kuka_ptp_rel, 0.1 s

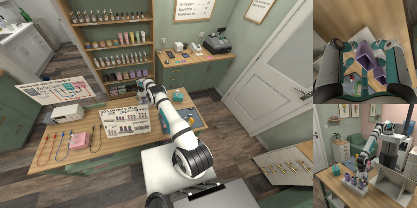R joints -10 79 44 0 55 96, 767 131 114, 2 0 -100, 7 -100 0, 73, tips 0 -41 147, 38 -13 146, 27 38 146, -28 37 147, -37 -12 147. Torso joints 925. Base. Head -14 53. Camera 17 170 1003, 58 -15 -80, -25 -97 0

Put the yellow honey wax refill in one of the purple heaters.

PTP_REL {A1 0.02, A2 -0.13, A3 0.15, A4 0.00, A5 -0.03, A6 -0.02}
GRIP(72.0)
SET_middle({middle_x -0.9, middle_y -1.2, middle_z -0.3})
